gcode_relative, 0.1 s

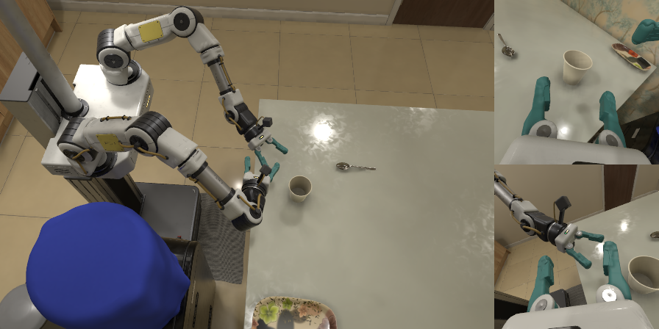R 573 -188 175, 16 95 -27, 99 -17 0, 72. L 614 -119 97, 69 -66 -31, -68 -73 3, 72. Camera 566 -697 1087, -3 48 -87, 100 7 0

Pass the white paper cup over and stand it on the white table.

T1 G91 G1 X0.4 Y-0.1 Z-0.2
